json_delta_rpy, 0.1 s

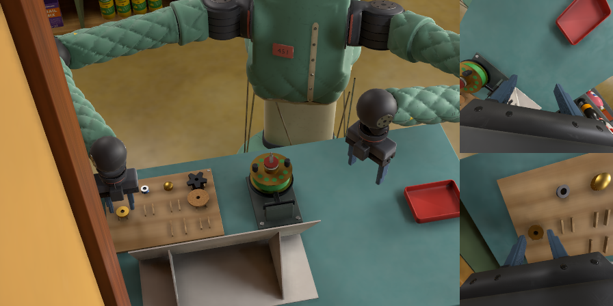R 763 -405 46, 0 0 -100, -32 95 0, 43. L 689 212 203, 0 0 -100, 62 79 0, 75. Camera 1808 104 1514, -65 -13 -75, -16 99 -4

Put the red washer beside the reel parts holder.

{"right": {"position": {"x": -0.8, "y": 1.7, "z": 12.7}, "rotation": {"roll": 0.0, "pitch": 0.0, "yaw": -0.2}}}
